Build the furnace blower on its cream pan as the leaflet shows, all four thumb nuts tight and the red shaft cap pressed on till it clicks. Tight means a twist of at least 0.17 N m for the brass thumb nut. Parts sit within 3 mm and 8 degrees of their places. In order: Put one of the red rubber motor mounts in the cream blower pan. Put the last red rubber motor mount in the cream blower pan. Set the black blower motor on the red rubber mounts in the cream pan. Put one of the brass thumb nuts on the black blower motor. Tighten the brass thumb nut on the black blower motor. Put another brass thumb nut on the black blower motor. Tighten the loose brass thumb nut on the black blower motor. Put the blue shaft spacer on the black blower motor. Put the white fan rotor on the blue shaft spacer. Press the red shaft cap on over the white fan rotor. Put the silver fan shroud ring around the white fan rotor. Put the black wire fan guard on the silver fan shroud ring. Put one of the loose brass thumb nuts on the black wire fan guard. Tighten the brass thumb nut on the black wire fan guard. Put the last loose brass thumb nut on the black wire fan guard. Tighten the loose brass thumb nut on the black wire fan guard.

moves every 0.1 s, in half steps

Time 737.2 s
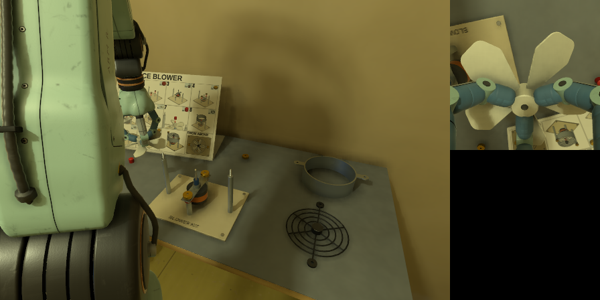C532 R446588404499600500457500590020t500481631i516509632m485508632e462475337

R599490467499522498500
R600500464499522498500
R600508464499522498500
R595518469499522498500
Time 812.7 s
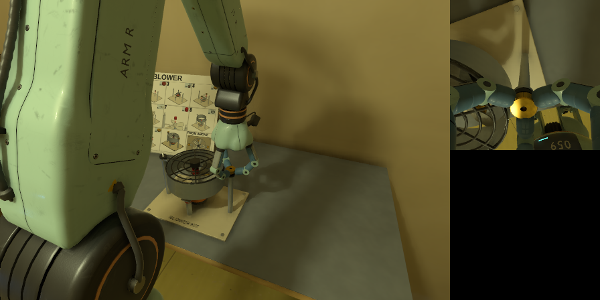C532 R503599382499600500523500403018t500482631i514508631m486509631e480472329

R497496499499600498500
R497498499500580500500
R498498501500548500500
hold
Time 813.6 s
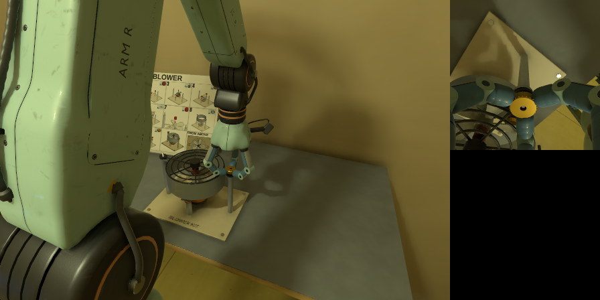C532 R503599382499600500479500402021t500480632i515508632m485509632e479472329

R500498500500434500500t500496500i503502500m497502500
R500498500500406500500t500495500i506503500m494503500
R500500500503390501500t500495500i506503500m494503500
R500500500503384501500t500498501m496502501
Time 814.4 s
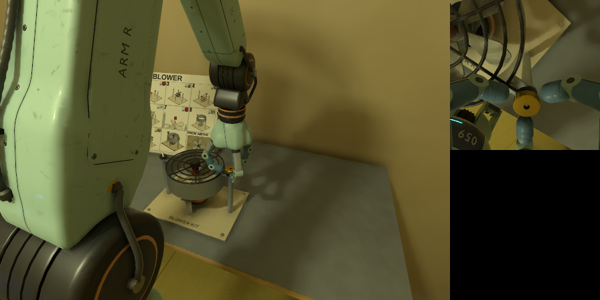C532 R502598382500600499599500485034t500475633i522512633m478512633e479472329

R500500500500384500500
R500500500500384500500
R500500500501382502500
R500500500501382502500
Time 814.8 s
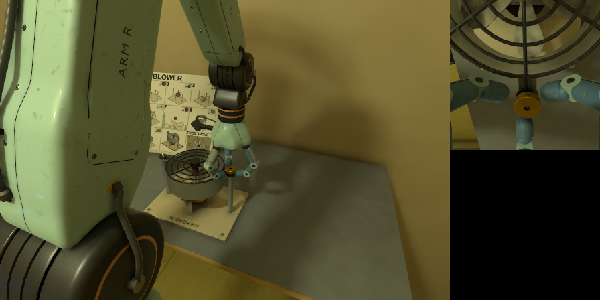C532 R502599382500600499574500567034t500475633i522512633m478512633e479472329

R500500500501382502500
R500500500501384502500
R501500502502380499500
R500500500502382499500
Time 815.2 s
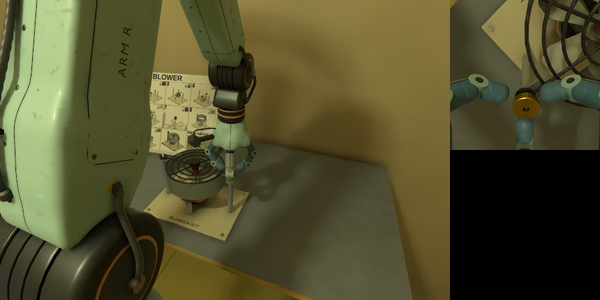C532 R503598382501600500494500600034t500475633i522512633m478512633e479472329

R500500500500382500500
R500500500500382500500
R500500500500384500500
R500500500500384500500
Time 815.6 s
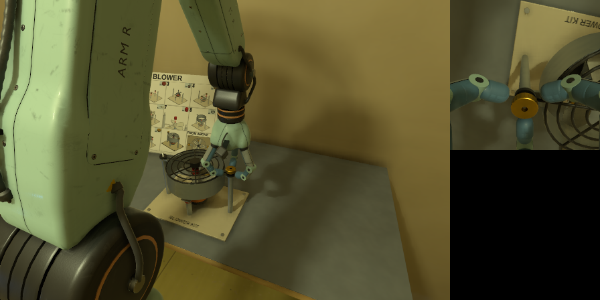C532 R503598382501600500418500558034t500475633i522512633m478512633e479472328

R500500500501380502500
R500500500501382502500
R499500498500382500500
R499500498500384500500
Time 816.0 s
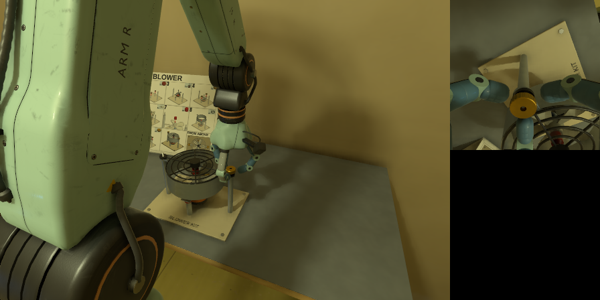C532 R502598382500600500404500472034t500475633i522512633m478512633e479472328

R500500500502384499500
R501500502502400499500
R500500500500420500500
R500500500500452500500
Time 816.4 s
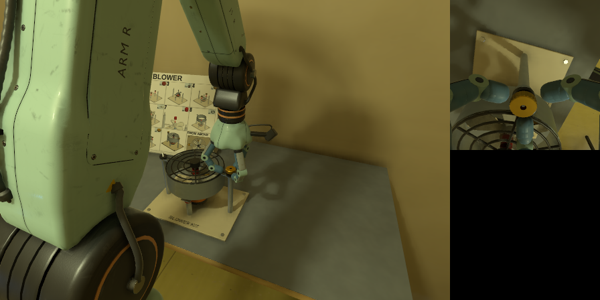C532 R502599382500600500443500418034t500475633i522512633m478512633e479472328

hold
hold
hold
Rt500506500i495498500m504498500
hold
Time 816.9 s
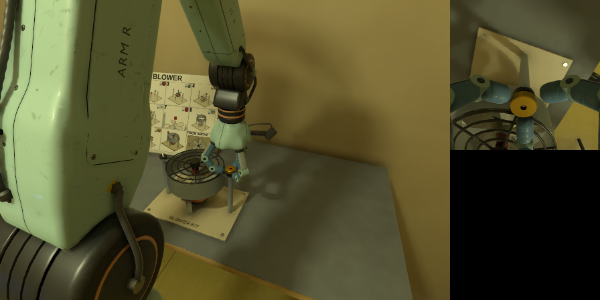C532 R503598382500600501445501416030t500478633i520511633m480511633e479472328

Rt500505500i495498500m505498500
R500500500500506500500t500503500i495497500m504498500
R499500498500534500500t500498500i496497500m504497500
R499500498500566500500t500503497i494496496m506496496
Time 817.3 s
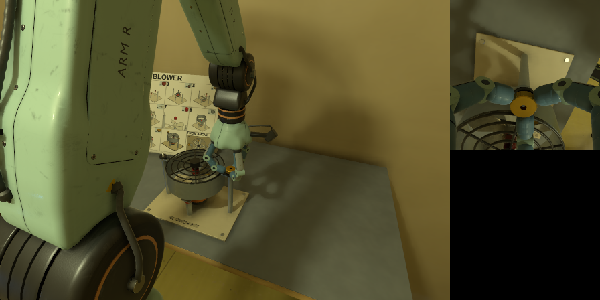C532 R502598382500600501431501427022t500479633i516508633m484509633e479472328

R500500500498590501500t500511492i485492488m515491488
R500500500498610501500t500518488i479489481m521488481
R500500500500616500500t500516489i482490484m519488483
R500498500499616498500t500514491i483491486m517488485
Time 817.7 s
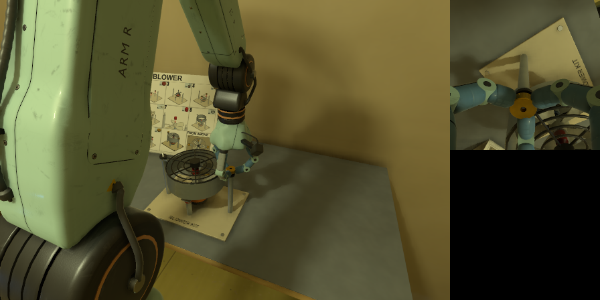C532 R502599382500600501400500501018t500482631i514507631m486509631e479472329

R500496500499616498500t500512492i484491487m516488486
R502498499500618500500i485492488m516489487
R501498497500618500500t500511493i486492489m515489488
R501498497498616501500
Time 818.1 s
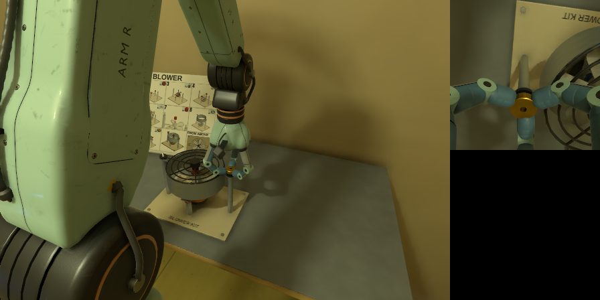C532 R502599383501600500438500578018t500482631i514508631m486509631e479472329

R501498497498616501500i487492490
R500498496500620500500t500510494m514489489
R500498496500620500500
R500498496500618500500
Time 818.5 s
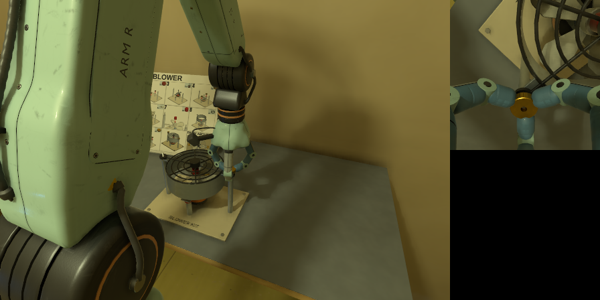C532 R503599383500600500522500597018t500482631i514508631m486509631e479472329

R500498496500618500500t500509494i487493490m513489489
R498498496500620500500
R498498496498620501500
R498498494498618501500
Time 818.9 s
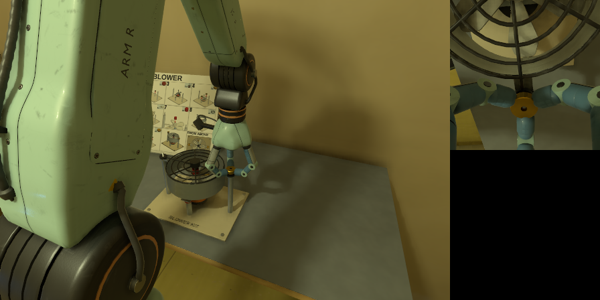C532 R503599383500600499590501544018t500482631i514508631m486509631e480472329

R498498494499618498500
R497498497499620498500
R497498497500616500500
R497498497500618500500
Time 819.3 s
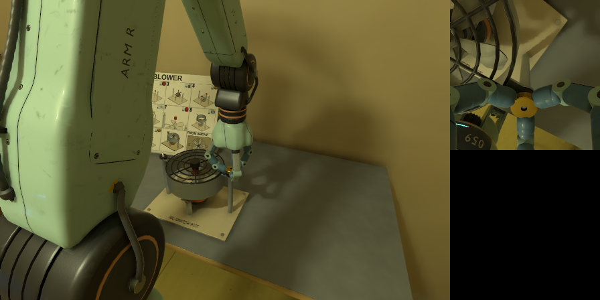C532 R503599382499600500590500457018t500482631i514508631m486509631e480472329

R497496497499616498500
R497496497499618498500
R497498499500618500500
R497498499500616500500
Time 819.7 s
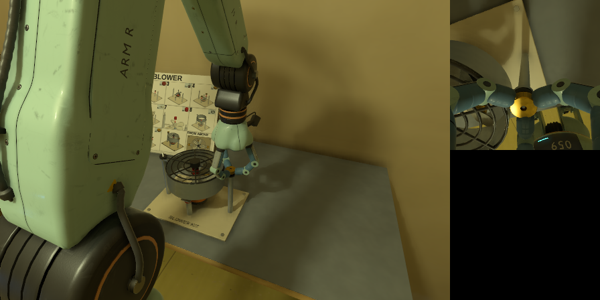C532 R503599382499600500523500403018t500481631i514508631m486509631e480472329

R497496499499600498500
R498496501499580498500
R498498501500546500500
R498498501500516500500
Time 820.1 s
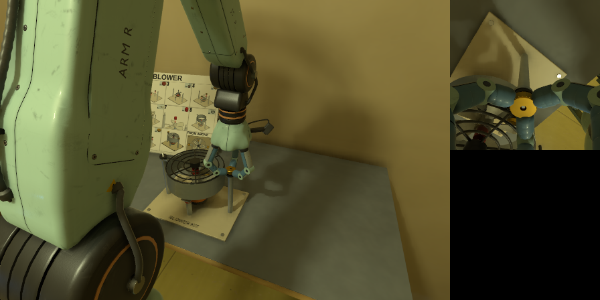C532 R503599382499600501475500403018t500481631i514508631m486508631e479472329

hold
hold
Rt500508496i489494493m510491492
R498496501500492500500t500503499i496498498m504497498
R498496501500466500500t500499500i501500500m499500500
